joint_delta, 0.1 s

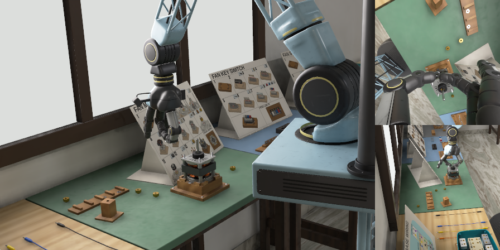R joints 11 27 -8 121 7 32 17, 581 -165 1000, 0 0 -100, 76 -65 0, 6, tips 0 -16 158, 30 100 174, 0 13 160, -30 101 174. Torso joints 579. Base. Camera -184 1257 1524, 42 -86 -29, -90 -42 -6

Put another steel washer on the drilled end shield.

R528484487518511506499494t500503499i500500500m500495498r500500500 B500500500
